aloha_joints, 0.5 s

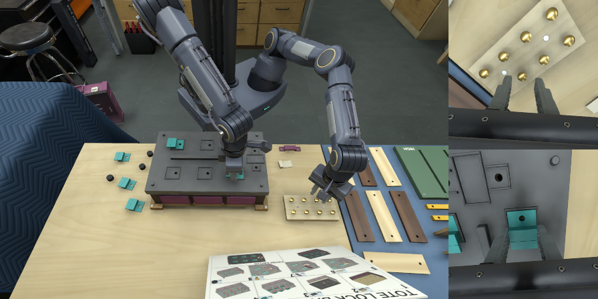R joints 11 16 3 111 -25 53 -47, 402 -296 147, 0 1 -100, 81 -58 -1, 39. L joints -21 80 19 37 -38 77 -42, 608 -84 62, 0 0 -100, -99 -16 0, 33. Torso joints 530. Base. Camera 692 -527 770, -49 33 -81, 57 82 -1
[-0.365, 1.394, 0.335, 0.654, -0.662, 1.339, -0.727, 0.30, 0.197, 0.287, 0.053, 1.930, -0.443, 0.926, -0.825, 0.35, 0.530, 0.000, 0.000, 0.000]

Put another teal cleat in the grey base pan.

[-0.365, 1.393, 0.335, 0.654, -0.662, 1.339, -0.727, 0.30, 0.194, 0.275, 0.056, 1.926, -0.438, 0.941, -0.827, 0.46, 0.530, 0.000, 0.000, 0.000]
